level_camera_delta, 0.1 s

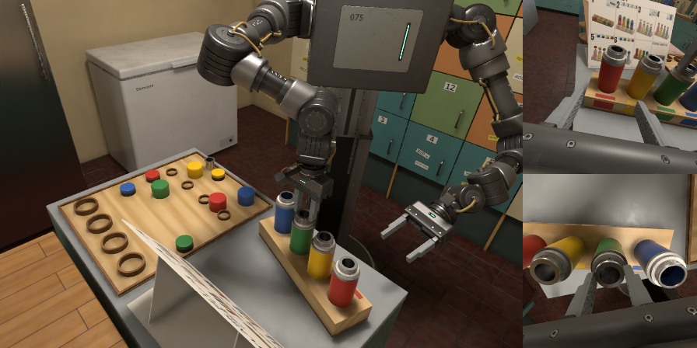R 134 599 698, 0 100 0, -68 0 73, 40. L 352 619 606, -82 37 -43, -46 0 89, 74. Base. Camera 1550, 2 57 82, 100 -3 0

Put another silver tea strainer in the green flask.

R500499500500501500490 L500500500 B500500500
